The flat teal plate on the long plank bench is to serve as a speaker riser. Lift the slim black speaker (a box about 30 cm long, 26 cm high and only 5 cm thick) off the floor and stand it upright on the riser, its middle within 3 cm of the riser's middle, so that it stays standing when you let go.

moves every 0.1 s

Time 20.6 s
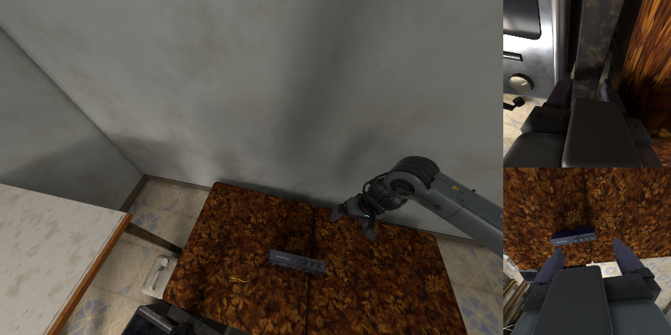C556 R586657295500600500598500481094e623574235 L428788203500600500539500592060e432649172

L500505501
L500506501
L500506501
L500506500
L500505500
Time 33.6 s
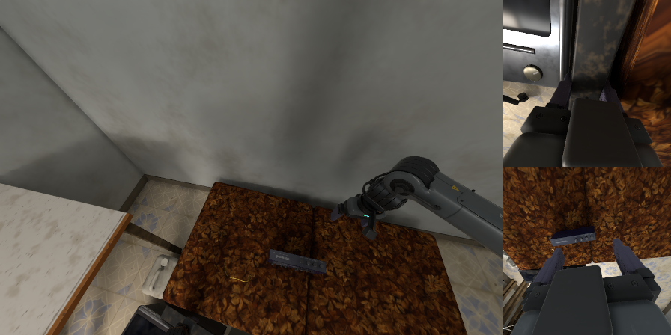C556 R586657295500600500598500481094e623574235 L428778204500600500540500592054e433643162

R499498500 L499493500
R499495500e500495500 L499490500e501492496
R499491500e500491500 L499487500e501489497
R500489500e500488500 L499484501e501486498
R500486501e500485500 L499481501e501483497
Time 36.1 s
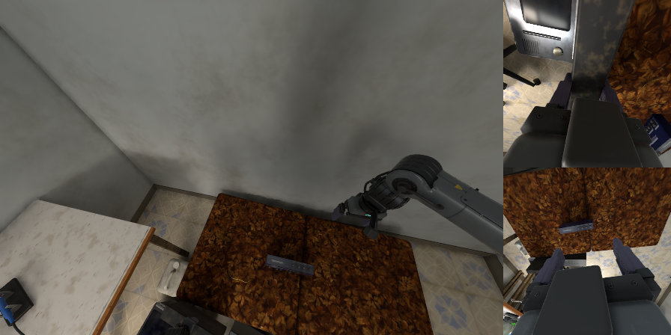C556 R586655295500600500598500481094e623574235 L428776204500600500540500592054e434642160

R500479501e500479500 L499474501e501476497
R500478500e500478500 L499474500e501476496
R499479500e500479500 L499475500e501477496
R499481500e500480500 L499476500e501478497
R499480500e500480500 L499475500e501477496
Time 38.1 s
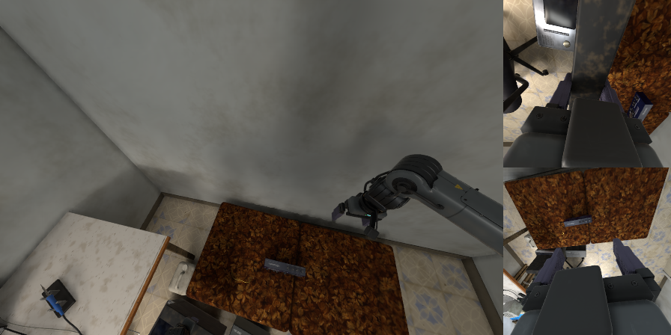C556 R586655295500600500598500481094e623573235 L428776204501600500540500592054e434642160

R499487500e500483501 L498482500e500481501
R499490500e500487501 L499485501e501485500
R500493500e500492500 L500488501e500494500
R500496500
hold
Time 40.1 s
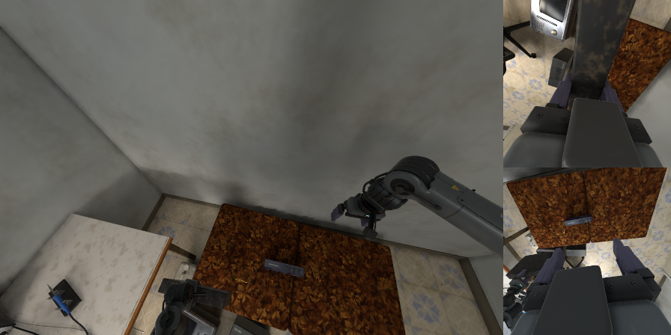C556 R586656295500600500598500481094e623574235 L436738240500600498517502598054e434642161

L509462544502491500500e489514521
L508463544502491501500e483515526
L509463544502491501500e480517530
L509464545502491500500e483516535
L510465546502491500500e485516539
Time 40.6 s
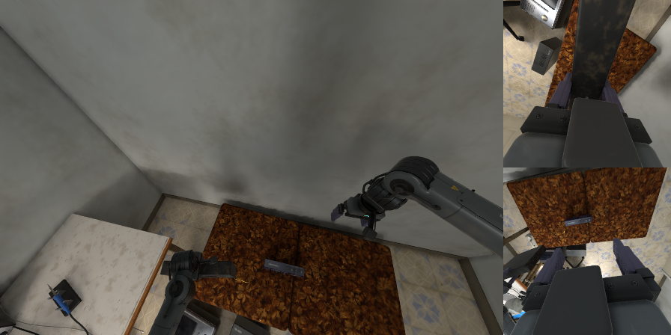C556 R586657295500600500598500481094e623574235 L441720264501600499499501600054e427651177

L509466546501491501500e485515544
L508466547502492502500e488513548
L508466547502491501500e492510549
L509467547502491500500e498507550
L510467547501491500500e502504552
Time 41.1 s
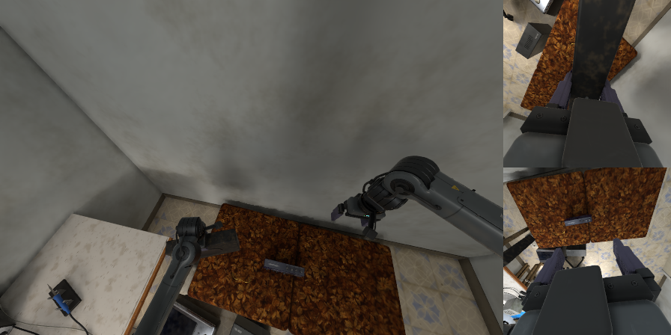C556 R586657295500600500598500481094e623574235 L446704288500600499480501598054e423657203

L510468548502491501500e503501553
L509468549502491501500e505498552
L509469549502491500500e508495552
L511470549501491499500e510491552
L511470549501491500500
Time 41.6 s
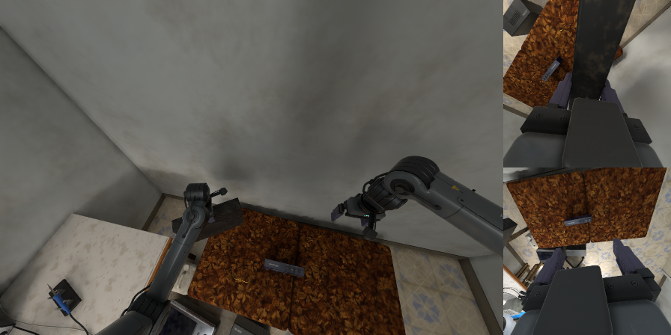C556 R586657295500600500598500481094e623574235 L452689314500600500462500593054e428655231

L510470548501492501500
L508472545502492501500
L508475539502493500500
L507480529501495500500
L504485520500497500500
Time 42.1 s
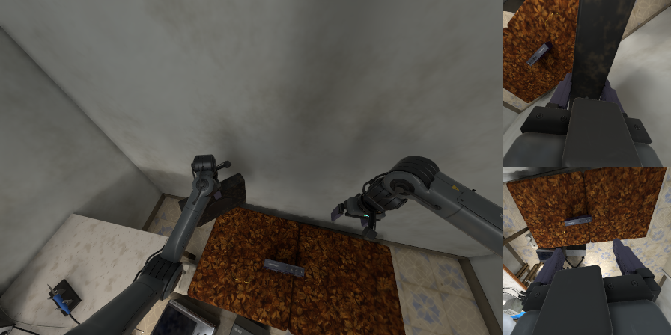C556 R586657295500600500598500481094e623574235 L457678336500600501449499586054e433647253

L502490511
hold
L500495501500500500500
hold
hold
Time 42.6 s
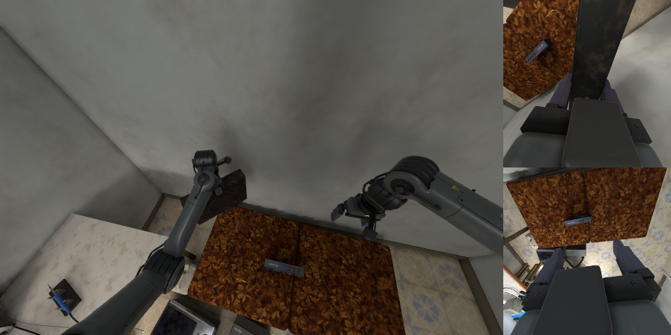C556 R586657295500600500598500481094e623574235 L458677338500600501448500586054e435646255

B498500500
L499494501499499501500 B494500501
B490501502
B486502502
B482502502
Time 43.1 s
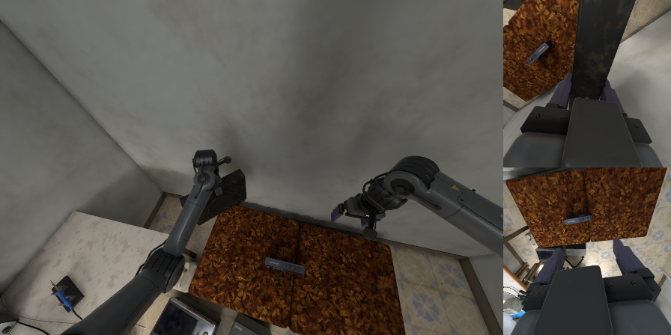C556 R586657295500600500598500481094e623574235 L457677338500600500447500585054e435645255

B477502503
B473502504
B470502505
B467502505
B463503505
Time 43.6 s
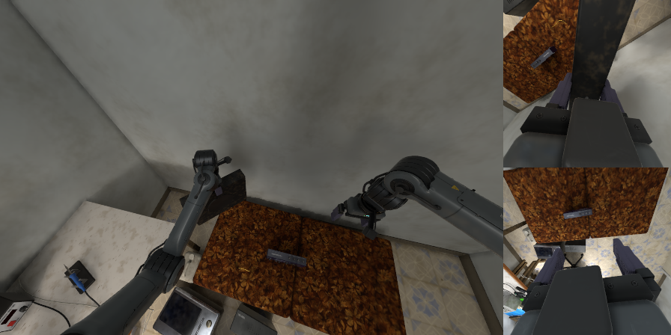C556 R586657295500600500598500481094e623574235 L457677338500600500447500585054e435645255

B459504506
B456504507
B453504507
B449504507
B446504508
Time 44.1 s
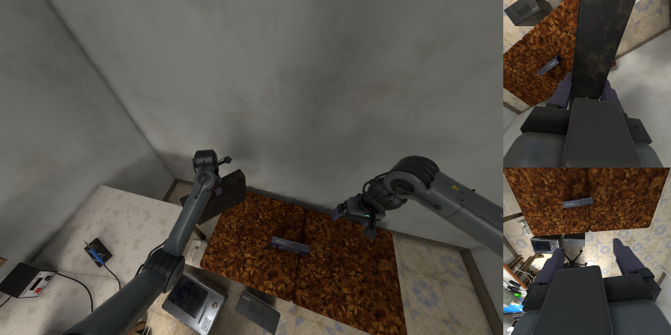C556 R586656295500600500598500481094e623574235 L457677338500600500448500585054e435645255

B444504509
B441504509
B439505509
B436505509
B434505509
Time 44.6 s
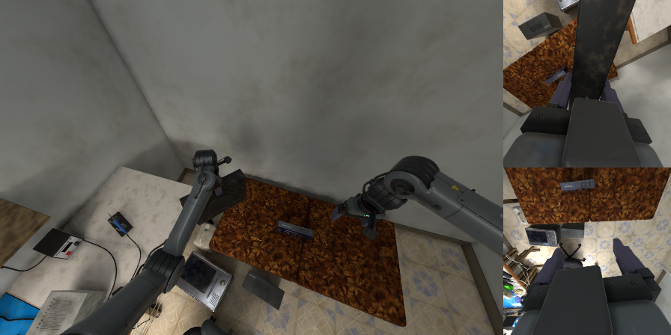C556 R586657295500600500598500481094e623574235 L457677338500600500447500585054e435646255

B432505510
B431506511
B429506511
B428505510
B427505510
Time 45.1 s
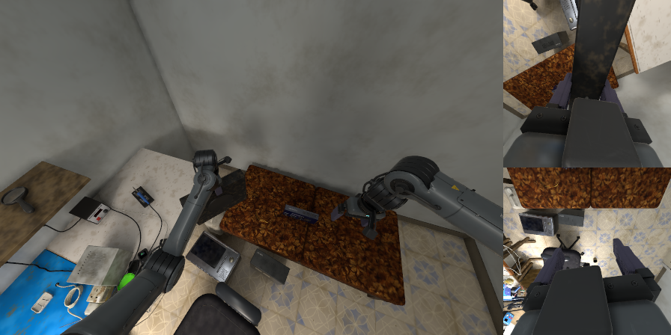C556 R586657295500600500598500481094e623574235 L457677338500600500447500585054e435645255

L501495501 B427506511
B426506511
B425506511
B425505511
B425505511
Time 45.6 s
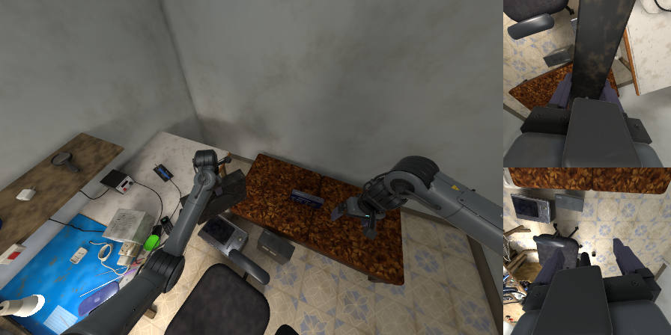C556 R586657294500600500598500481094e623574235 L457677338500600500448500585054e435645255

B426506511
B427506511
B427506511
B428505511
B429505510
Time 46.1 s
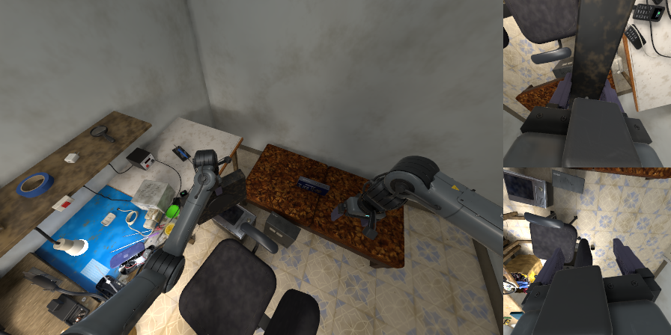C556 R586657295500600500598500481094e623574235 L457677338500600500448500585054e435645255

B431505510
B433505510
B435505510
B437505509
B438505509
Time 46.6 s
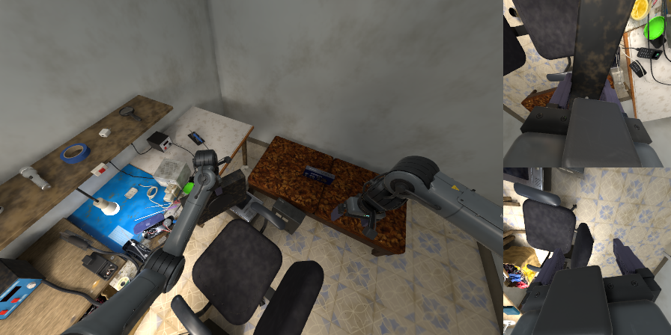C556 R586657295500600500598500481094e623574235 L457677338500600500448500585054e435645255

B441505509
B444505508
B447504508
B450504507
B453504507
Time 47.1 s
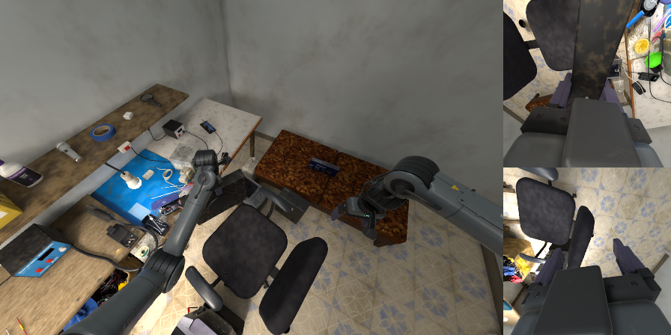C556 R586657294500600500598500481094e623574235 L457677338500600500447500585054e435645255

B456504506
B460503506
B463503506
B467503505
B471502504
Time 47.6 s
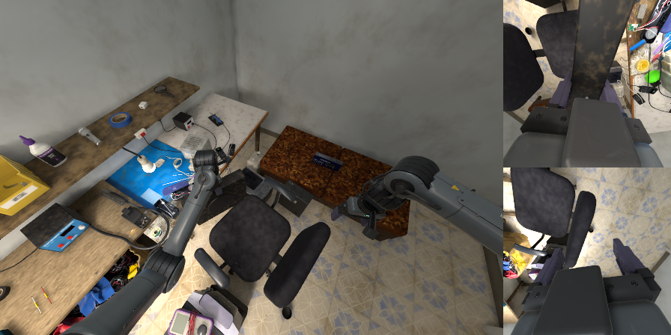C556 R586657294500600500598500481094e623574235 L457677338500600500448500585054e435645255

B475502504
B478502503
B482501502
B486501502
B491501502
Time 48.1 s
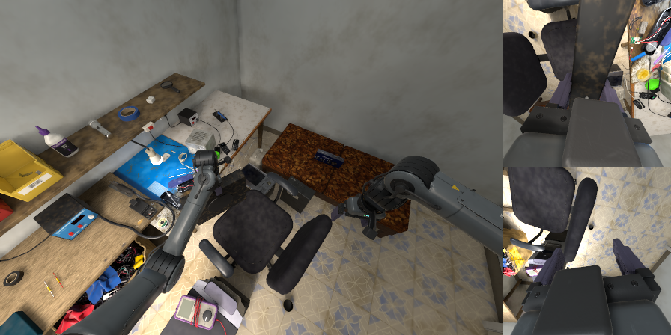C556 R586657294500600500598500481094e623574235 L458677338500600500448500585054e435645255

B495501501
B497501502
B495505507
B490512515
B484521524
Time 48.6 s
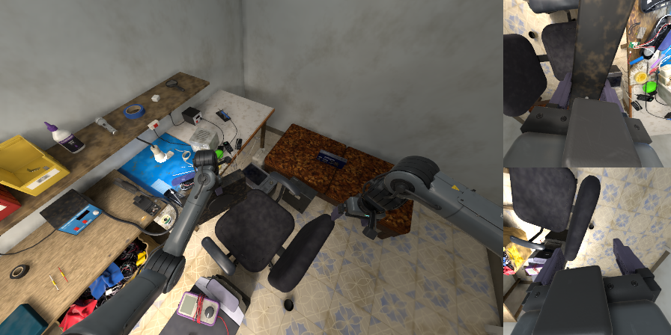C556 R586656295500600500598500481094e623574235 L458677338501600500448500585054e435646255

B478528533
B472533541
B467538548
B464543554
B461547559
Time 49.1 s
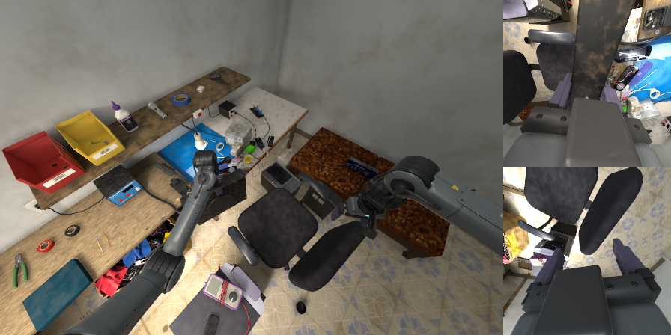C556 R586656295500600500598500481094e623574235 L458677338500600500447500585054e435646255

B458549562
B456551565
B455551566
B455551565
B457550563
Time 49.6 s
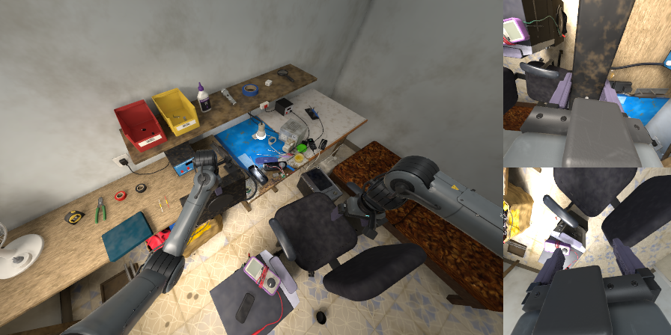C556 R586657295500600500598500481094e623574235 L457677338500600500447500585054e435645255

B460547560
B463544556
B466540551
B470535544
B475530537
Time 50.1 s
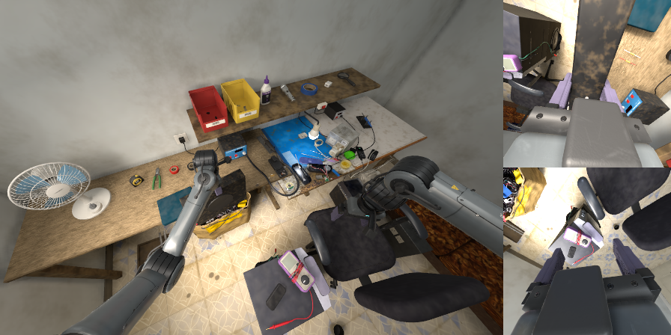C556 R586657295500600500598500481094e623574235 L457677338499600500447500585054e435645255

B481523529
B487516520
B494509511
hold
hold
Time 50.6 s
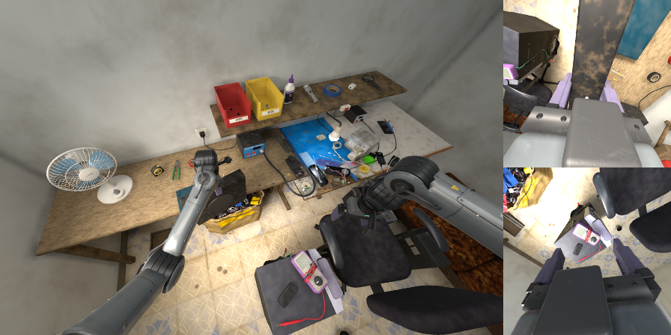C556 R586657295500600500598500481094e623574235 L457677338500600500448500585054e435645255

hold
hold
hold
hold
hold
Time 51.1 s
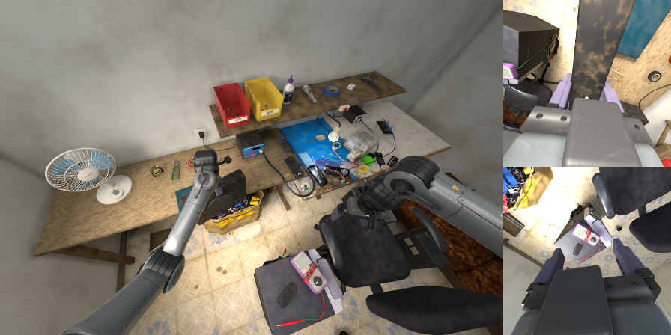C556 R586657295500600500598500481094e623574235 L457677338500600500448500585054e435645255

L492495504
L484495508500501501500
L475495513500502501500
L469494516500503500500
L464494518500503500500
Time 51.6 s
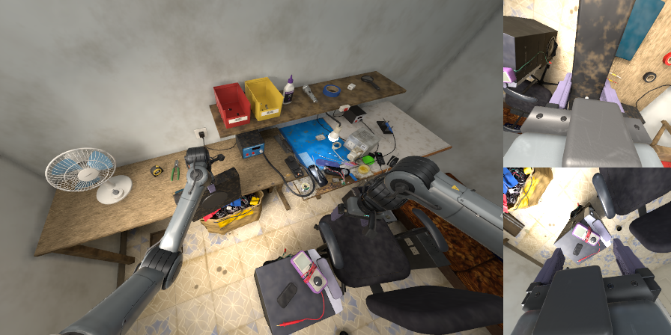C556 R586657295500600500598500481094e623574235 L448678342500600500451500587054e433644257

L462495518500503501500
L461495519500503501500
L462495519500503500500
L461495519500503500500
L462495519500503501500
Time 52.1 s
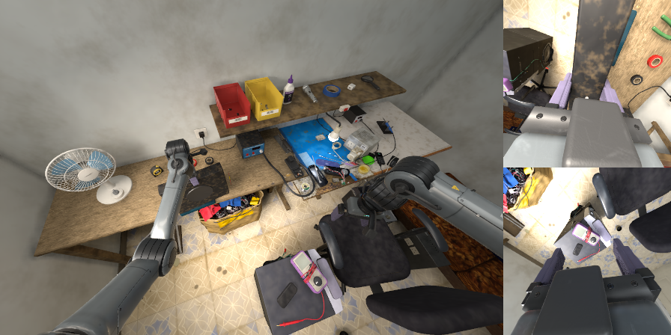C556 R586657295500600500598500481094e623574235 L427678352501600500457501590054e428639264

L466497517
L472499514500501501500
L479501510
L485501508500500500500
L490500506
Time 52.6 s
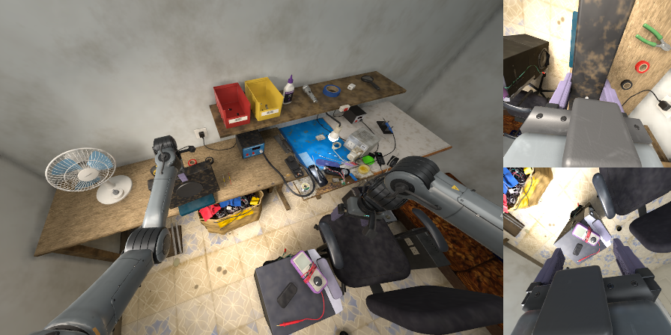C556 R586657295500600500598500481094e623574235 L413681358500600500459500591054e425634270

L493498504
hold
hold
hold
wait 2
L499494502
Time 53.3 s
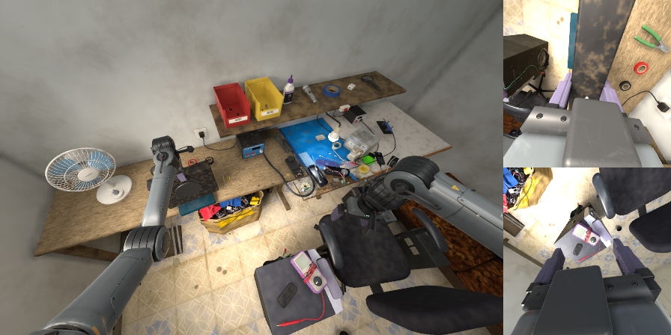C556 R586657295500600500598500481094e623574235 L412682359500600500459500591054e424633270

L500493503
hold
L499493502
hold
hold
L499495502
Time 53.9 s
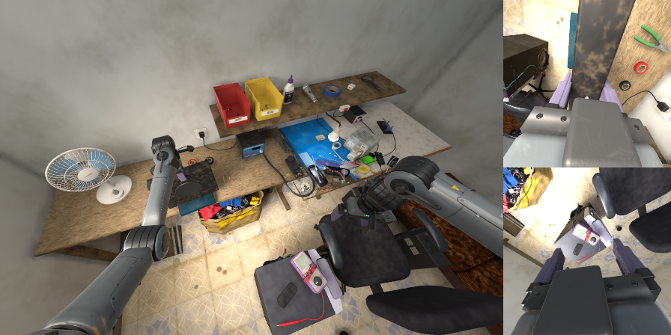C556 R586657295500600500598500481094e623574235 L412682359500600500459500591054e424633271

L499498502
L500500502
L500500501
L499499501
L499499501
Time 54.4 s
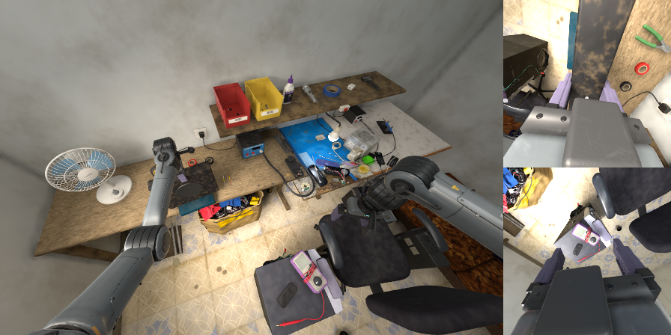C556 R586657295500600500598500481094e623574235 L412684359500600500459500591054e425633271

L499500502
L499502501
L499504500
L499506500
L500495500500500500500
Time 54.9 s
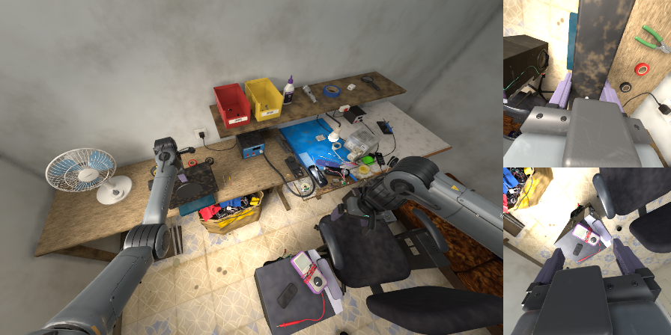C556 R586657295500600500598500481094e623574235 L412685360500600499459501591054e425632271

hold
hold
hold
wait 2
L499497501501501500500
L499499501
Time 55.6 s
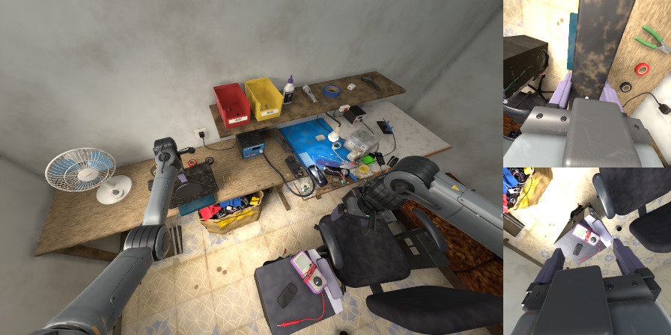C556 R586656295500600500598500481094e623574235 L412685359499600499459500591054e425633271

hold
hold
hold
L500495501500500500500
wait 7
L499499501500500500528
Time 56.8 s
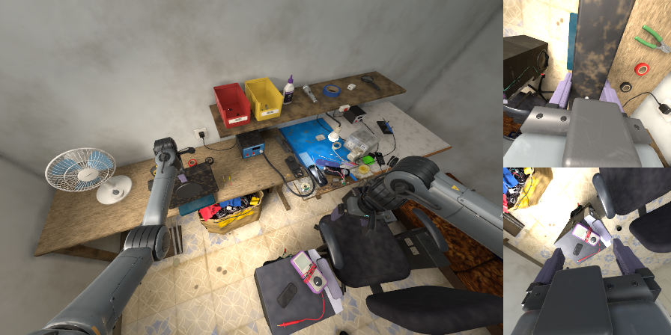C556 R586656295500600500598500481094e623574235 L412685359499600499459500591054e425633271

hold
hold
L500500500
hold
hold
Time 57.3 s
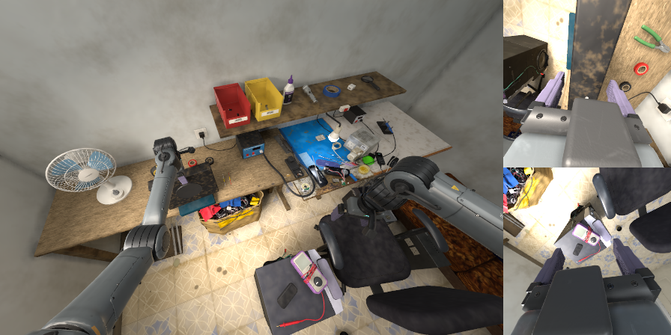C556 R586657295500600500598500481094e623574235 L412684360499600500459500591082e425633271

L500499499
L500492500501500499500
L500483500
L500471499503500500500
L501463494506500501500
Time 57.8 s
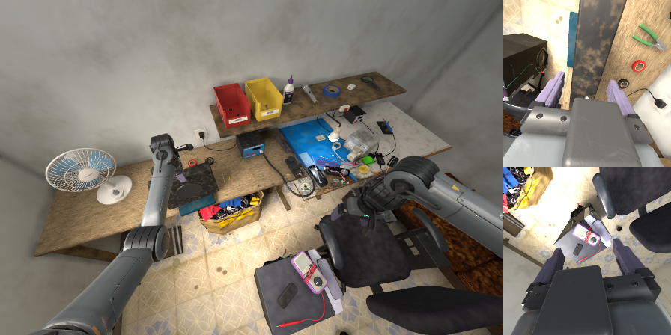C556 R586657295500600500598500481094e623574235 L412677359500600502459498591082e424634270

L503470480508500501500
L505482467509500501500
L506491459509500501500
L506495457509500501500
L506497457509500501500
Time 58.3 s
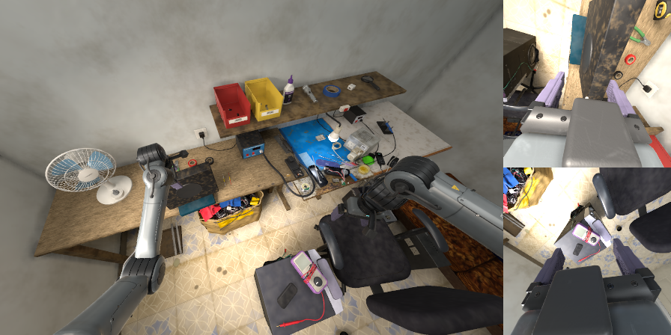C556 R586657295500600500598500481094e623574235 L414666343498598520459481589082e421648250

L506498459508500501500
L504498467507500501500
L503499477505500501500
L502499488
hold
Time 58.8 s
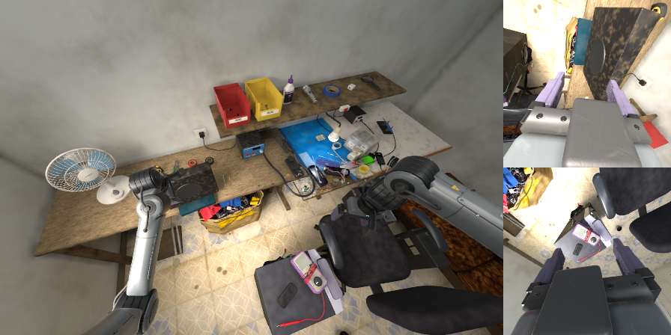C556 R586657295500600500598500481094e623574235 L416665327496595531460470587082e418654231

hold
hold
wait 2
L500501499
L500502499
hold
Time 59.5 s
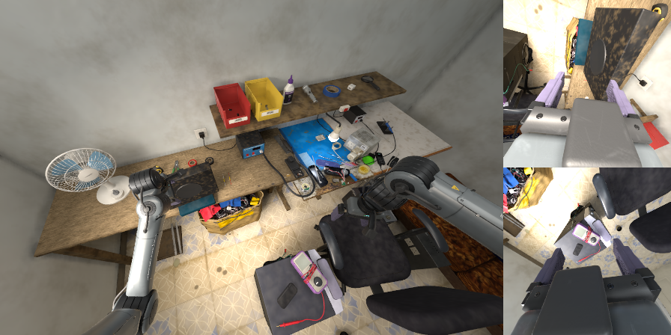C556 R586657295500600500598500481094e623574235 L416666327496595531460470587082e418655231

L500500500
hold
hold
hold
hold
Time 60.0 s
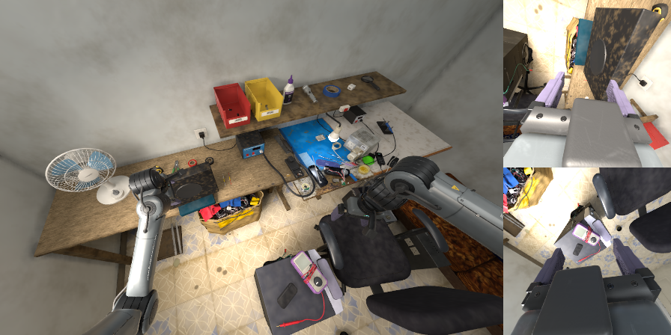C556 R586657295500600500598500481094e623574235 L416666327496595531460470587082e418655231

hold
hold
